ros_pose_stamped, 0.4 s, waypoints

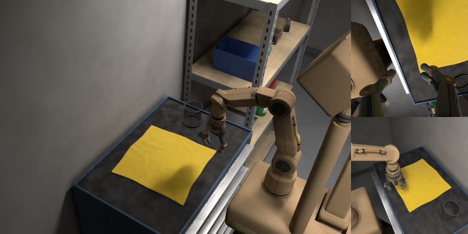R 331 20 137, 2 0 -100, 97 -23 2, 47, tips 0 -34 122, 10 28 123, -10 28 123. Camera -66 1009 1176, 38 -66 -65, -85 -53 4
pose: {position: {x: 0.3310, y: 0.0196, z: 0.1370}, orientation: {x: 0.784, y: 0.620, z: 0.006, w: 0.004}}
gripper: {position: 0.0467}
thumb: {thumb_x: 0.0000, thumb_y: -0.0335, thumb_z: 0.1216}
index: {index_x: 0.0097, index_y: 0.0276, index_z: 0.1229}
middle: {middle_x: -0.0097, middle_y: 0.0276, middle_z: 0.1229}

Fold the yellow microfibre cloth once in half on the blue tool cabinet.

pose: {position: {x: 0.3533, y: -0.0112, z: 0.0915}, orientation: {x: 0.937, y: 0.350, z: 0.004, w: 0.015}}
gripper: {position: 0.0457}
thumb: {thumb_x: 0.0000, thumb_y: -0.0307, thumb_z: 0.1222}
index: {index_x: 0.0097, index_y: 0.0297, index_z: 0.1233}
middle: {middle_x: -0.0097, middle_y: 0.0297, middle_z: 0.1233}
